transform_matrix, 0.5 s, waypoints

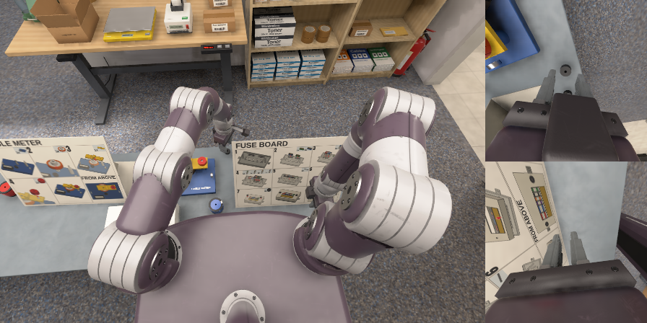R 234 -280 110, 0 0 -100, -100 3 0, 20. L 527 25 59, 0 0 -100, 86 -50 0, 41. Base. Camera 7 -7 902, 46 -4 -89, -8 -100 0
right matrix: -0.029 -1.000 -0.002 0.234 -1.000 0.029 0.000 -0.280 0.000 0.002 -1.000 0.110; gripper: 0.020
left matrix: 0.503 0.864 -0.001 0.527 0.864 -0.503 0.003 0.025 0.002 -0.002 -1.000 0.059; gripper: 0.041
base: 0.000 0.000 0.000

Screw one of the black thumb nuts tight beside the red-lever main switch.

right matrix: -0.029 -1.000 -0.001 0.235 -1.000 0.029 -0.001 -0.280 0.001 0.001 -1.000 0.110
left matrix: 0.511 0.860 0.002 0.524 0.860 -0.511 -0.003 0.023 -0.002 0.004 -1.000 0.016
